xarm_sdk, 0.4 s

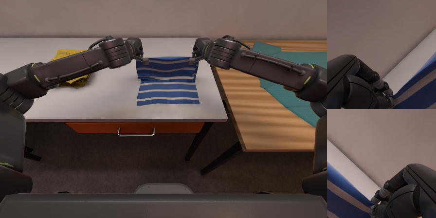R 623 -135 961, 47 6 -88, 87 9 48, 0, tips 14 32 104, 19 44 106, 4 44 106, -10 38 102, -24 40 92. L 625 100 960, 47 -6 -88, -87 11 -47, 0, tips 14 -31 105, 19 -42 105, 4 -45 107, -11 -38 102, -23 -40 92. Base. Head 0 54. Camera 127 0 1271, 58 0 -82, 0 -100 0
right.set_servo_cartesian([623.3, -134.7, 961.0, 151.5, -0.3, 96.3])
right.set_gripper_position(0)
right.move_thumb(13.6, 32.4, 104.5)
right.move_index(18.8, 43.6, 105.8)
right.move_middle(3.7, 43.5, 105.8)
right.move_ring(-10.3, 37.9, 102.1)
right.move_little(-23.7, 40.3, 92.0)
left.set_servo_cartesian([625.0, 100.5, 959.8, -151.8, 0.0, -97.3])
left.set_gripper_position(0)
left.move_thumb(13.9, -31.2, 104.8)
left.move_index(19.3, -41.9, 105.3)
left.move_middle(4.1, -44.8, 106.7)
left.move_ring(-10.8, -38.1, 101.9)
left.move_little(-23.5, -40.1, 91.9)
base.move(0.0, 0.0, 0.0)
head.move(0.1, 54.4)

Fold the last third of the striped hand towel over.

right.set_servo_cartesian([603.4, -135.1, 969.6, 148.4, -0.1, 96.2])
right.move_thumb(14.7, 47.9, 98.1)
right.move_index(16.9, 33.0, 101.5)
right.move_middle(3.9, 38.4, 103.2)
right.move_ring(-10.3, 37.8, 102.1)
right.move_little(-23.6, 40.2, 92.0)
left.set_servo_cartesian([605.2, 101.2, 968.9, -148.7, 0.1, -97.4])
left.move_thumb(14.7, -47.5, 97.9)
left.move_index(17.1, -32.7, 101.4)
left.move_middle(4.2, -37.2, 102.8)
left.move_ring(-10.6, -38.4, 102.6)
left.move_little(-23.4, -40.0, 91.9)
